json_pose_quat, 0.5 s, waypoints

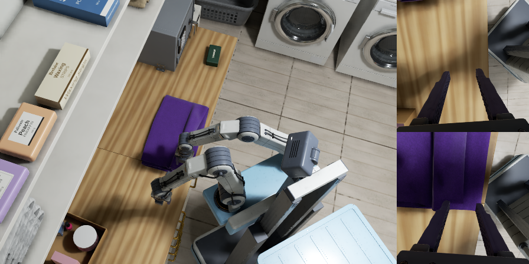R 561 254 912, 0 0 -100, -71 -71 1, 47. L 415 441 1002, 10 -10 -99, -70 -71 0, 47. Camera -146 737 2822, 38 -29 -88, -48 -87 8
{"right": {"position": [0.561, 0.254, 0.912], "rotation": [0.003, 0.924, -0.382, -0.001], "gripper": 0.047}, "left": {"position": [0.415, 0.441, 1.002], "rotation": [0.026, 0.923, -0.379, 0.065], "gripper": 0.047}}

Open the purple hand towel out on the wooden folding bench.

{"right": {"position": [0.567, 0.265, 0.866], "rotation": [0.000, 0.925, -0.380, 0.001], "gripper": 0.037}}
